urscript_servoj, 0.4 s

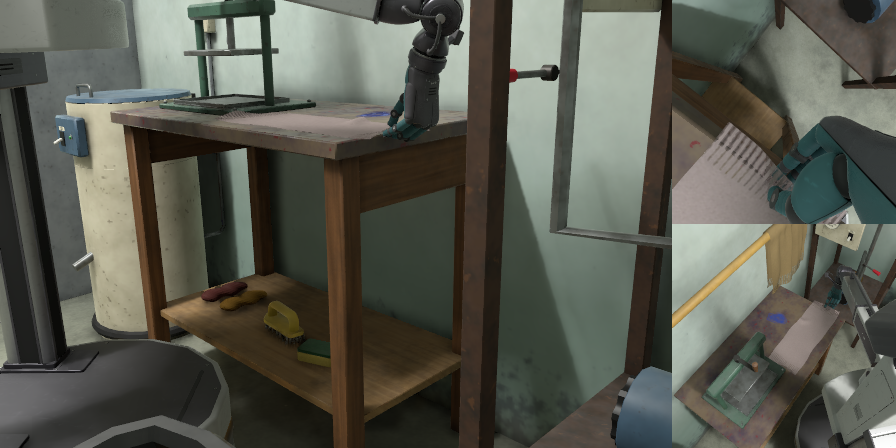R joints 7 76 236 14 -93 38, 668 16 813, -60 62 -50, 35 -36 -86, 4, tips 15 38 122, 21 59 122, 4 56 123, -13 57 120, -28 61 108. Torso joints 687. Camera 605 -1204 978, -4 96 -28, 100 4 -3
servoj([0.1139, 1.3198, 0.236, 0.2503, -1.6313, 0.6567])
rq_move(243)
set_thumb([0.015, 0.038, 0.122])
set_index([0.021, 0.059, 0.122])
set_middle([0.004, 0.056, 0.123])
set_ring([-0.013, 0.057, 0.120])
set_little([-0.028, 0.061, 0.108])
set_torso([0.687])

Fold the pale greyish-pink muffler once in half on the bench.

servoj([0.1155, 1.3193, 0.238, 0.2489, -1.6316, 0.6557])
rq_move(254)
set_thumb([0.015, 0.046, 0.122])
set_index([0.021, 0.055, 0.121])
set_middle([0.004, 0.048, 0.123])
set_ring([-0.013, 0.047, 0.120])
set_little([-0.028, 0.053, 0.107])
